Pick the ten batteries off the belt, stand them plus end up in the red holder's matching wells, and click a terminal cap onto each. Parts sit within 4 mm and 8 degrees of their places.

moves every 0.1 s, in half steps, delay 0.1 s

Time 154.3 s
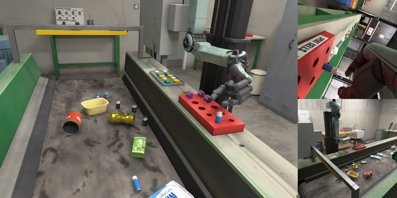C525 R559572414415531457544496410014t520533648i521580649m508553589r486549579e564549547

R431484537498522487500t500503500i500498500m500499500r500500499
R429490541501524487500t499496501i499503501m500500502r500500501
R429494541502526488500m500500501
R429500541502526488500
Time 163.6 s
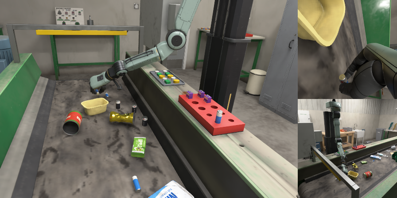C525 R427635567482577562404501471003t520540649i521572650m508554576r486551568e542547545

R517460470496502500500
R525460455492500498500t501511497
R531462444489500499500t501512496i501489497
R536466435486500497500t502514495i502488496
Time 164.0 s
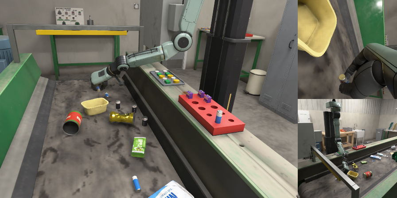C525 R432627559483580558404499472003t520541649i521572650m508554576r486551568e552549544

R541470431485500494500t502515495i502486495
R543472430485500494500t502517495i503483495
R543474430483498493500t502518494i503482494
R543474432483496490500
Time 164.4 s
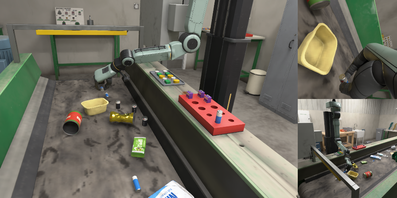C525 R442620542486587546404500471002t520541648i521572651m508554576r486551568e561549544

R546474434483496490500
R549476433481494489500
R547478432481494489500
R544478433481494489500
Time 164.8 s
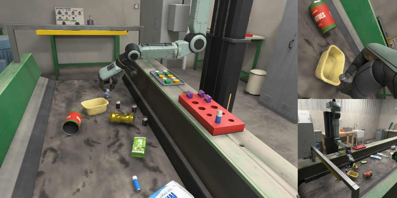C525 R453614526490594534406502466002t520541648i521572650m508554576r486551568e568549546

R544478433480492487500
R544478433480490487500
R546476434480490487500
R550478434481490485500
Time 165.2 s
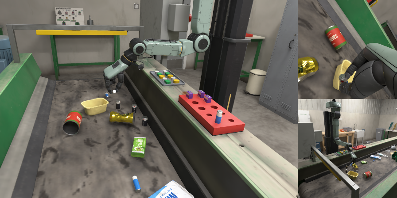C525 R462610512496598521408505460002t520541648i521572650m508554576r486551568e571549548

R552478435481490485500
R550476434481490485500
R548476435481488485500
R545476436481488485500
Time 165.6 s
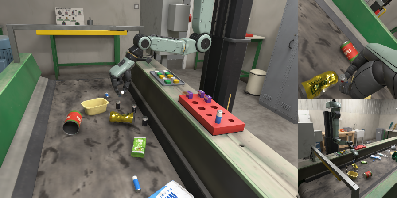C525 R476604495507600506414509450002t520542648i521572650m508554576r486551568e573549549

R547476437481488485500
R549476438481488485500
R550474439482486483500
R549474440482486483500
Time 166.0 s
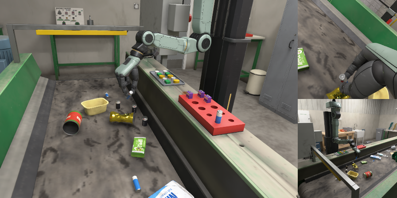C525 R486599482516599495419510442002t520542648i521572650m508554576r486551568e572549550

R549472440481486485500
R552470440482484483500
R554472441482484483500
R555472439484484484500
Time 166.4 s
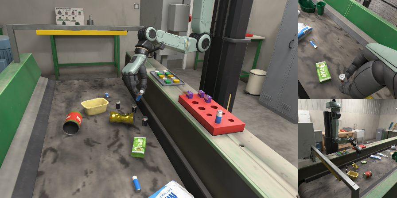C525 R500591467530594485430511430002t520542648i521572650m508554576r486551568e571549549

R555472442484484484500
R555470443483484481500
R555470443483484481500
R555470442485484482500
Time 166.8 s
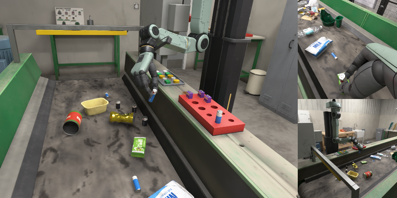C525 R513585454543588479441510420002t520542648i521572650m508554576r486551568e568549548

R555470442485484482500
R557472443485482482500
R556474444486482483500
R556472444487484482500
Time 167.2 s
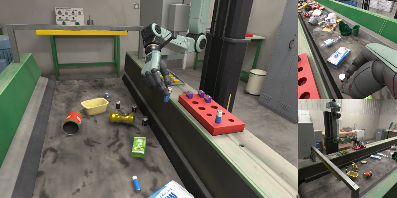C525 R527578441557579477454508412002t520542648i521572650m508554576r486551568e564549544

R558476445488484480500
R560478446488484480500
R562480447490484481500
R560482446490484481500
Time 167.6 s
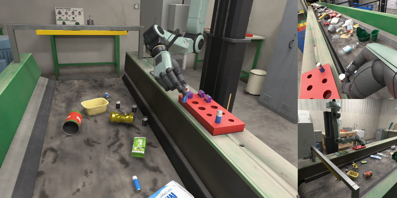C525 R542572430570568480467506406002t520542648i521572650m508554576r486551568e560549539

R557488452492486482500
R550496459494488485500
R537506470497492489500
R523516479498496492500
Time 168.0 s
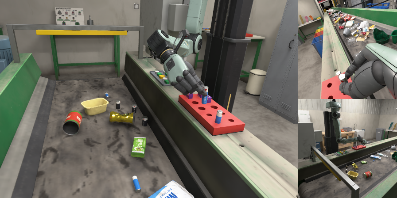C525 R553570422578560484477505403002t520542648i521572650m508554576r486551568e558548533

R511522488498498495500
R505528496t502515495i502485495
R501528498t502513496i502487496
R500524500t501508498i501492498m500500499r500501499
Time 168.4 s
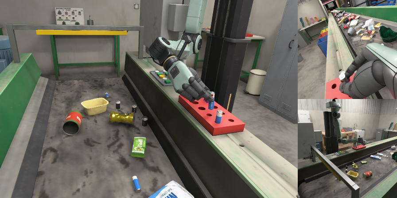C525 R556575420581557485479505402002t520542648i521572650m508554576r486551568e557548532

R499516502
R497510501
hold
hold
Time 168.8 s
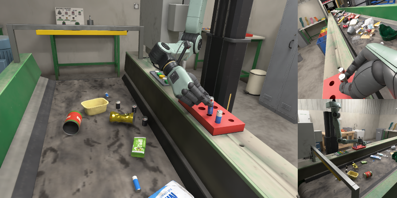C525 R555579420581557485478505403003t520541649i521572651m508554575r486552567e557548532

hold
R500502504496500500500
R499504506493500501500
R498506503496500500500
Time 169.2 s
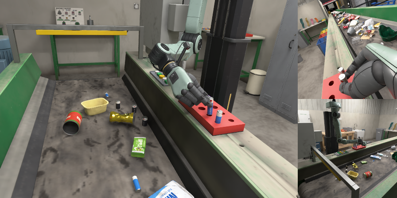C525 R555579420580557483478502402003t520541649i521572651m508554575r486552567e558549534

R500506500
R500504500
R497502501
R497500501499500502500
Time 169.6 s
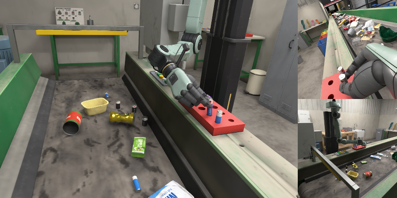C525 R555580420581557483478502402003t520541649i521572651m508554575r486552567e558548534

R500500500500500504500
R502500501502500505500
R504500500502500508500
R505502498503500511500
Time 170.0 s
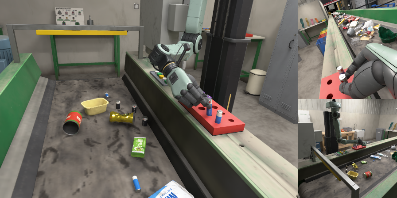C525 R555580420578560483478501402003t520541649i521572651m508554575r486552567e558549534

R505502498503500511500
R504500500
R502500501
hold
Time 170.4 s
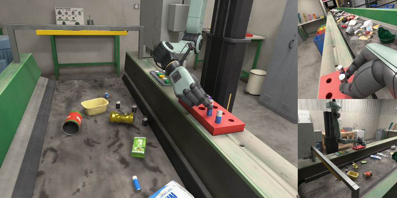C525 R556581420575564484478502402003t520541649i521572651m508554575r486552567e559549534

hold
R502502501
R503504499501500503500
R503508499
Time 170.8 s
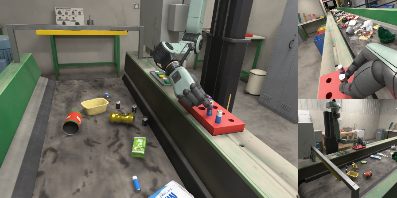C525 R556581420574565484478502402003t520541649i521572651m508554575r486552567e559549534

R501508498501500503500
R500508500
R500508500
R499508502
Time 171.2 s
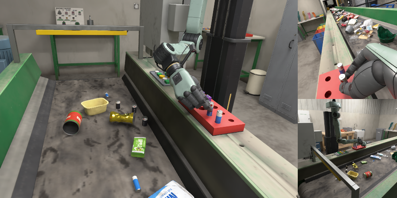C525 R556583420574566485478502402003t520541649i521572651m508554575r486552567e559549534

R500504500
R500502500
hold
hold
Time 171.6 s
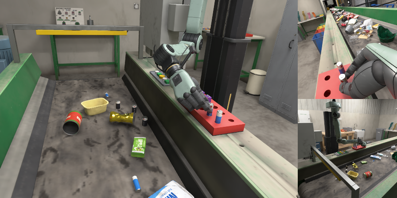C525 R556584420574566485478502402003t520541649i521572651m508554575r486552567e559549534

hold
R500502500t501507498i501494498
Rt500502499i500498499
Rt500499500i500501500
hold
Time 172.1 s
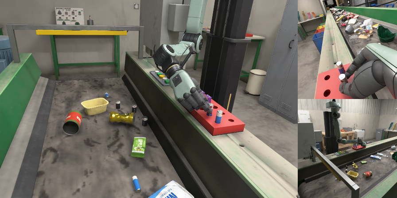C525 R556584420574566485478502402004t520540649i521573651m508554575r486552567e559549534

Rt500499500i500501500
Rt500499500i500501500
Rt500497500i499503500
Rt500494500i499506500m500498503r500498504
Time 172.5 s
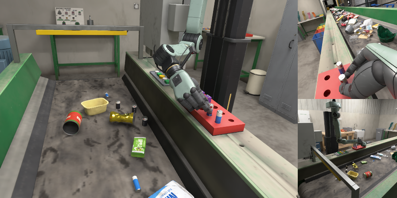C525 R556584420574566485478502402008t520537649i521576651m508554575r486552567e559549534

Rt500493500i499507499m500499505r500498506
Rm500499510r500499506
Ri500502500r500499507
Rm500500504r500499506
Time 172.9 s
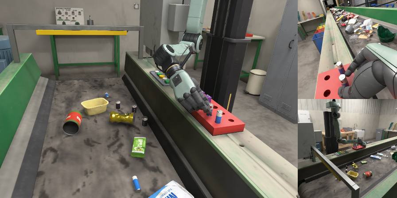C525 R556584420574566485478502402016t519532649i520582650m508552584r486550574e559549534

Ri500499500m500500503r500498505
R502494501
R502486501m499500503
R504478500m499500503
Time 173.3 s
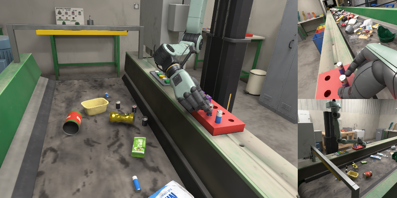C525 R556583420574566485478502402016t519531649i520581650m508552587r487548579e559549535

R508470498m500501502
R508464498
R508464498
R505480498
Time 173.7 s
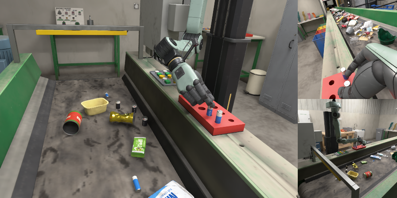C525 R558576420573566485478502402016t519531649i520581650m508552589r487548579e559549535

hold
hold
R494496499502502501500
R487490495502504501500
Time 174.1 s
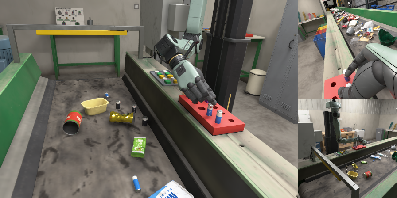C525 R558575419573566485477502403017t519531649i520581650m508553589r487548579e559549534

R476486489503510502500
R464486482506514501500
R453490478508520502500
R443496475511524504500
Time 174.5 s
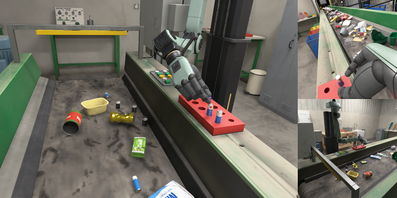C525 R550572415571568480467506406017t519531649i520581650m508553589r487548579e557548532

R441510474513526505500
R443524475512528507500
R447534475512530507500
R452540475514530508500
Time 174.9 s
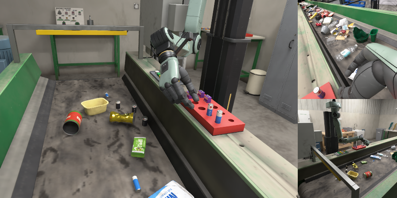C525 R537577409563573473448514416017t520531649i520581650m508553589r487548579e555547527

R451546477513528510500
R451550477513528510500
R451554477512530511500
R450558479511530513500
